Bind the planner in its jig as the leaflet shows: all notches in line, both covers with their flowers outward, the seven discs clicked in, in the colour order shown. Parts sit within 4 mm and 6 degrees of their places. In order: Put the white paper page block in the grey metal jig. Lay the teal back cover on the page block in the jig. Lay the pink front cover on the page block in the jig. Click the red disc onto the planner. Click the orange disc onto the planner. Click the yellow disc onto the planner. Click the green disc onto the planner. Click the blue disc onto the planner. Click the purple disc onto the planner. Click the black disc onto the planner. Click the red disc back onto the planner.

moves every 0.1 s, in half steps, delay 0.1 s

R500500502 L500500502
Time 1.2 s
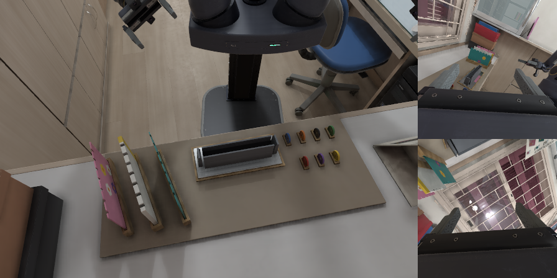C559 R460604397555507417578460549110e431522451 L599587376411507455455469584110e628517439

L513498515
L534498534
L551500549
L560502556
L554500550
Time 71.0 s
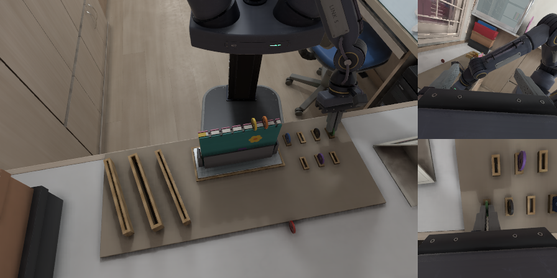C559 R586665354506594466402500482004e546551413 L614587391411507456456469584110e630518442

R500466502
R498440502
R496432500
R496442500
R498464502
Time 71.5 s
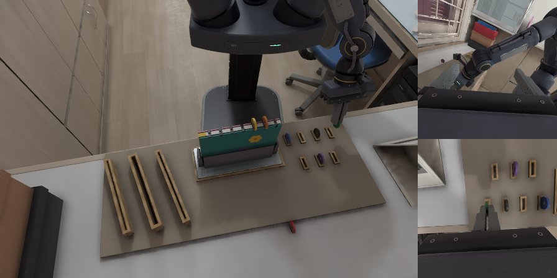C559 R586653354507594466402500482004e543544414 L614587391411507456456469584110e630518442

R500486502
hold
hold
R488466501
R476432498
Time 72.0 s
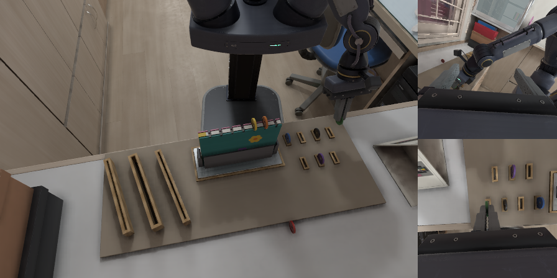C559 R586650354506594466402500482004e542542415 L615587391411507455456469584110e630518442

R464412494
R453406493
R441410488502502502500
R427420485
R413438482
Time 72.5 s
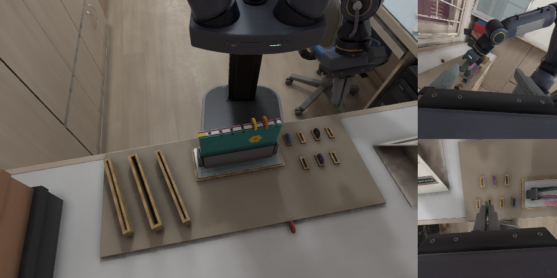C559 R574626351506594466402500482004e528527418 L614587391411507456456469584110e630518442

R404454479
R400470475502500500500
R398484473
R394494471502502502500
R394498471
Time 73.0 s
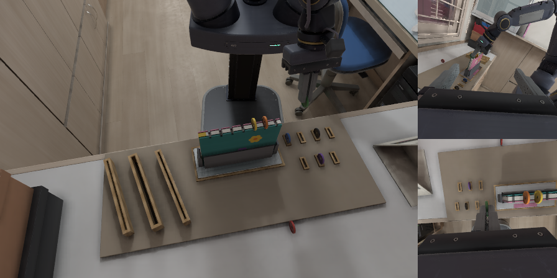C559 R548617344506594468402500482004e509518417 L614587391411507456456469584110e630518442

R392498473
R396498475
R398504475
R410510476
R435524484
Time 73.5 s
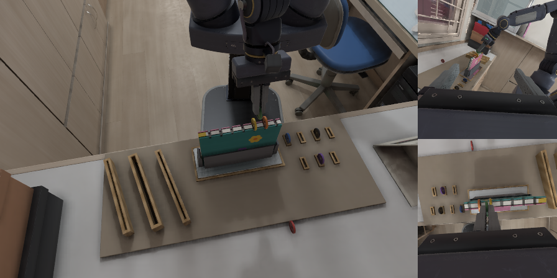C559 R520618337505595468401500483004e492516413 L614587391411507456456469584110e630518442

R470532494500502500500
R490522499
R496506500
hold
hold
R498506504
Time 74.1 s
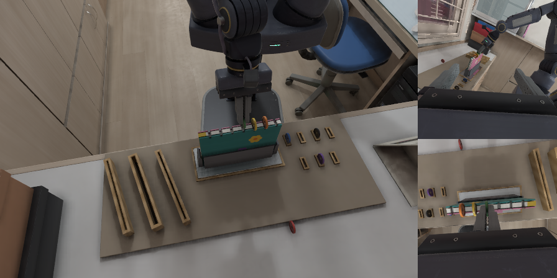C559 R514623335505595468401499484004e489518410 L614587391411507455455469584110e630518442

R498514504
R498518504
R498516502
R498516502
R498516502
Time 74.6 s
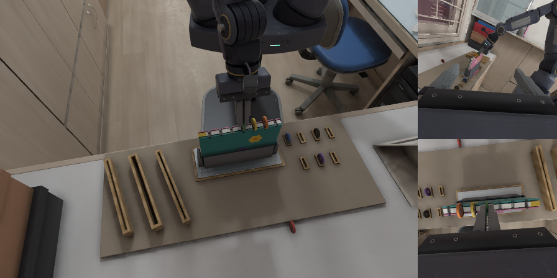C559 R514627335505595468401499484004e490519408 L614587391411507455455469584110e630518442

hold
hold
R498498502
R498490502
R498488500
R498490502
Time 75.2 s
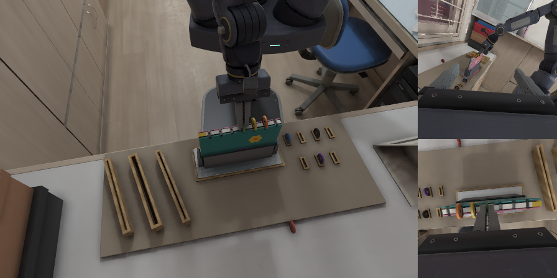C559 R514628335505595468401499484004e490519408 L614587391411507456456469584110e630518442

hold
hold
R498504502
R498510502
R498508502
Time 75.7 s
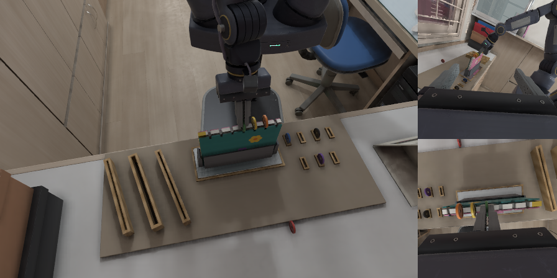C559 R514627335505595468401499484004e490519408 L614587391411507455455469584110e630518442

R498502502
hold
hold
R498502502500500500514
R498502502500500500512
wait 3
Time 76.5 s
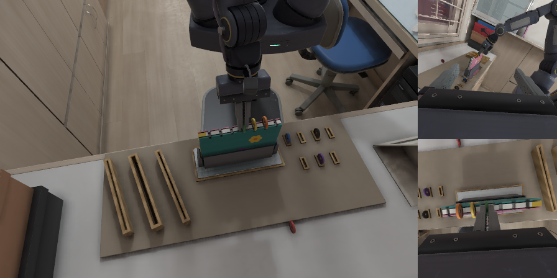C559 R514628335505595468401499484009e490519408 L614587391411507456456469584110e630518442

hold
R502482504
R506456506498498498500
R529448512494498498500
R566464524494500498500
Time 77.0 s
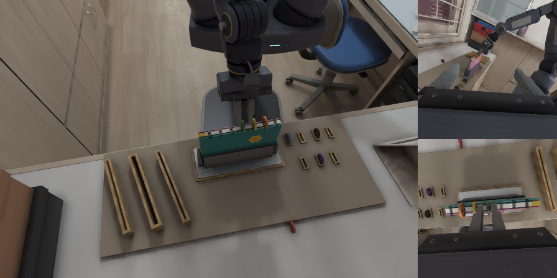C559 R515624335505595468401500483016e489518410 L614587391411507456456469584110e630518442

R592484532494500498500
R597496533494500498500
R595506534492500499500
R590516532492500499500
R586536532494500498500
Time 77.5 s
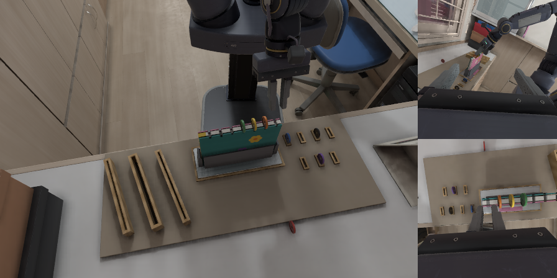C559 R537620342506592462401500483016e503516417 L615587391411507455455469584110e630518442

R570554525496500498500
R554576520496500498500
R531590514
R513598509
R498596504
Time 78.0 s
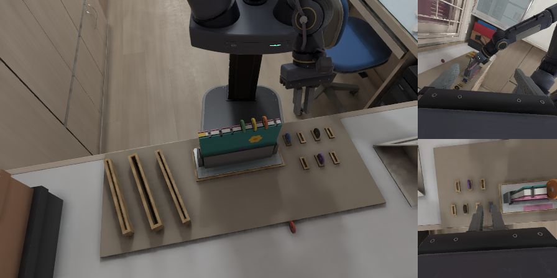C559 R555637348507591458401500483016e524525417 L614587391411507455455469584110e630518442

R492584501
R492562501
R494534500
R496514502
hold
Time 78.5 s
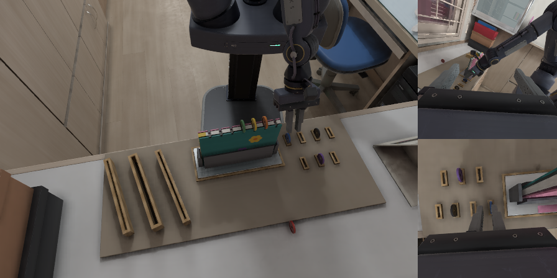C559 R554657348507591458401500483016e534537411 L614587391411507455455469584110e630518442

hold
hold
R492514499
R486530497
R486536497
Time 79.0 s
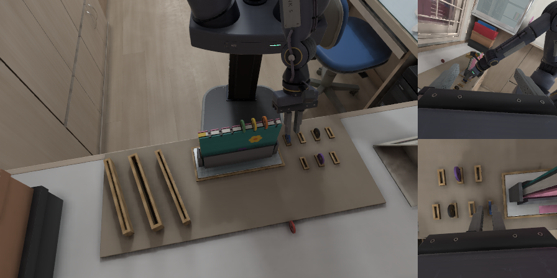C559 R553659348507591458401500483016e534538410 L614587391411507455455469584110e630518442

R494528500
R498516502
R498504502
R498500502
hold
R498498502500500500484
